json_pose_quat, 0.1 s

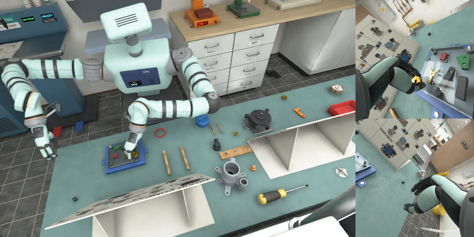R 529 -318 154, 0 0 -100, 99 17 0, 35, tips 12 16 105, 18 63 105, 3 63 106. L 527 -41 63, 1 -8 -100, -91 41 -4, 15, tips 12 -23 104, 19 -48 105, 3 -52 105. Base. Camera 973 164 738, -67 0 -74, 9 99 -8
{"right": {"position": [0.529, -0.318, 0.154], "rotation": [0.000, 0.645, 0.764, -0.002], "gripper": 0.035, "thumb": [0.012, 0.016, 0.105], "index": [0.018, 0.063, 0.105], "middle": [0.003, 0.063, 0.106]}, "left": {"position": [0.527, -0.041, 0.063], "rotation": [0.018, 0.541, -0.840, 0.038], "gripper": 0.015, "thumb": [0.012, -0.023, 0.104], "index": [0.019, -0.048, 0.105], "middle": [0.003, -0.052, 0.105]}, "base": [0.000, 0.000, 0.000]}

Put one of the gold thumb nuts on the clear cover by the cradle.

{"right": {"position": [0.528, -0.319, 0.154], "thumb": [0.013, 0.015, 0.105], "middle": [0.003, 0.064, 0.106]}, "left": {"position": [0.525, -0.040, 0.062], "rotation": [0.025, 0.469, -0.882, 0.035], "gripper": 0.000, "thumb": [0.015, -0.045, 0.097], "index": [0.017, -0.035, 0.100], "middle": [0.004, -0.043, 0.100]}}
